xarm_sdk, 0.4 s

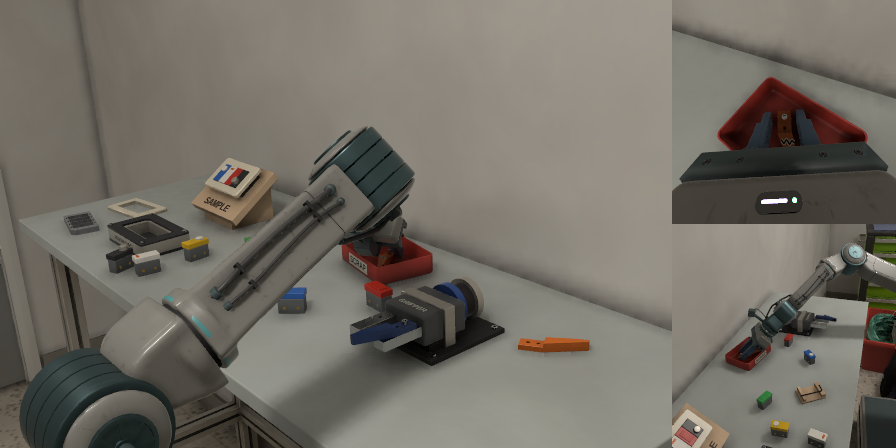R 770 319 24, 68 27 -68, 37 -93 0, 34. Camera -204 -649 550, 63 71 -33, 73 -68 -7
arm.set_servo_cartesian([770.0, 318.7, 23.5, 180.0, -46.9, 21.7])
arm.set_gripper_position(260)

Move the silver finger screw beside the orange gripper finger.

arm.set_servo_cartesian([770.1, 319.0, 26.6, 180.0, -46.8, 21.7])
arm.set_gripper_position(267)
